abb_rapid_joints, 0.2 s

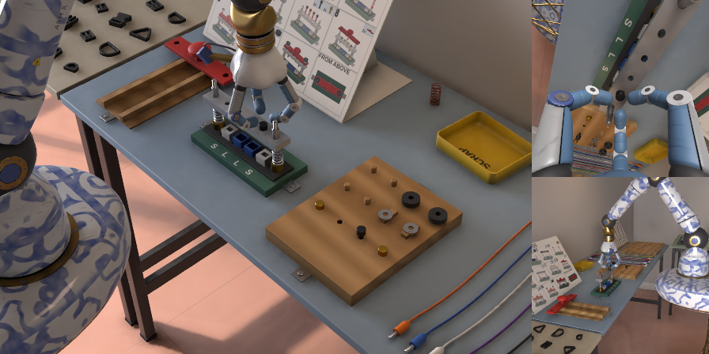R joints 2 28 0 109 -2 42 0, 501 -16 109, 2 -2 -100, 100 -1 2, 23, tips 0 -20 132, 17 9 133, -17 10 132. Torso joints 534. Base. Camera -204 -871 988, 47 57 -67, 74 -67 -5
MoveAbsJ [1.7,28.2,0.2,109.1,-1.6,41.8,0.5], vmax, fine, tool0;
g_MoveTo 23.4;
Set_thumb [0.0,-20.0,132.3];
Set_index [17.1,9.5,132.6];
Set_middle [-16.9,9.6,132.3];
Set_torso [533.6];
Set_base [0.0,0.0,0.0];

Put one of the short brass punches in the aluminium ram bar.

MoveAbsJ [3.4,24.9,0.1,108.0,-1.4,46.2,-1.5], vmax, fine, tool0;
g_MoveTo 25.4;
Set_thumb [0.0,-20.9,132.3];
Set_index [18.0,10.3,132.5];
Set_middle [-17.8,10.4,132.3];
Set_base [0.0,0.1,0.0];
